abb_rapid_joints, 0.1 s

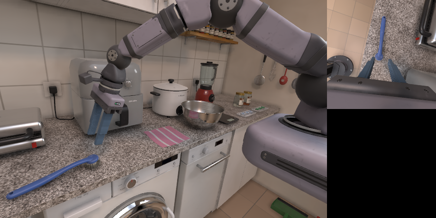R joints -39 51 71 9 41 -64, 517 399 120, 16 26 -95, 98 9 19, 50. Torso joints 938. Camera 2 533 389, 73 -61 -31, -62 -78 7
MoveAbsJ [-38.6,51.0,71.3,8.7,41.2,-63.6], vmax, fine, tool0;
g_MoveTo 50.0;
Set_torso [937.6];

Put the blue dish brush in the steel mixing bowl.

MoveAbsJ [-42.5,57.0,62.0,7.3,42.8,-59.0], vmax, fine, tool0;
